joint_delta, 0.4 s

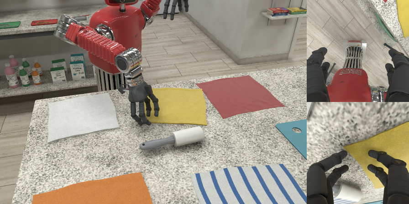R joints -21 128 18 73 -51 63 80, 623 -553 903, 29 3 -96, -9 100 0, 44, tips 18 -30 147, 18 30 146, -18 30 146, -18 -30 146. L joints 159 -3 -110 57 -33 105 -32, 468 -58 1152, 0 0 -100, 0 -100 0, 126, tips 18 74 147, 18 -74 147, -18 -74 147, -18 74 147. Torso joints 235. Camera 1117 -1266 1549, -46 70 -55, 84 54 -2

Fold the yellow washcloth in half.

R494500500504500492503490t500507498i500490497m500490497r500510497 L499499500498500501499500
